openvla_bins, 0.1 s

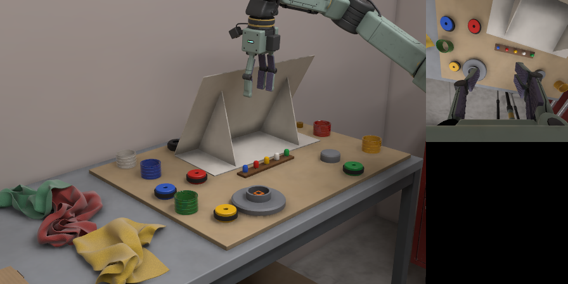R 109 -136 1366, -3 92 38, 59 -29 75, 70. Base. Camera 613, -2 -94 -35

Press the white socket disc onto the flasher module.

127 114 140 127 123 127 150 128 128 128
